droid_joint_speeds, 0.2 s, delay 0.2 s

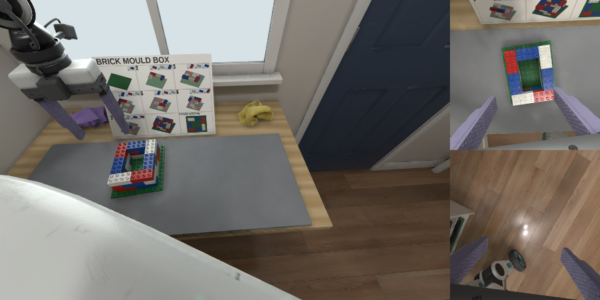R joints 88 108 -91 120 -91 87 -123, 271 -500 121, 0 0 -100, -71 -71 0, 128. L joints 70 95 -55 120 -81 103 59, 317 439 217, 1 1 -100, 53 -85 0, 100. Torso joints 348. Base. Head 22 51. Camera 140 28 531, 58 24 -78, 38 -93 0

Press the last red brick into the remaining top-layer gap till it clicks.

[0.00, 0.00, 0.00, 0.00, 0.00, 0.00, 0.00, 0.00, 0.02, 0.00, 0.00, 0.15, 0.04, -0.02, 0.15, 0.00, -0.001, 0.000, 0.000, 0.00, 0.00, 0.00]
